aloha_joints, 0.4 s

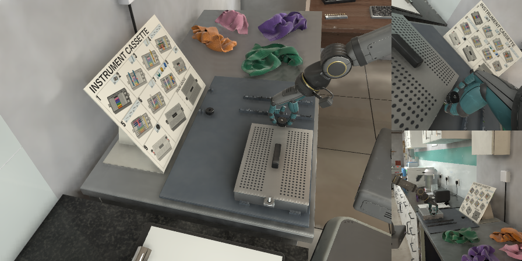R joints -15 -11 4 131 -1 23 4, 411 136 61, 0 0 -100, 96 29 0, 18, tips 12 18 105, 13 58 106, 6 38 59. Torso joints 481. Base. Camera 189 779 642, 48 -57 -67, -82 -56 -11
[-0.260, -0.190, 0.078, 2.289, -0.024, 0.396, 0.067, 0.22, 0.012, 0.018, 0.105, 0.013, 0.058, 0.106, 0.006, 0.038, 0.059, 0.481, 0.000, 0.000, 0.000]

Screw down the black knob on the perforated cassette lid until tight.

[-0.260, -0.190, 0.078, 2.288, -0.025, 0.396, 0.068, 0.10, -0.004, 0.025, 0.105, 0.028, 0.051, 0.106, 0.006, 0.038, 0.059, 0.481, 0.000, 0.000, 0.000]
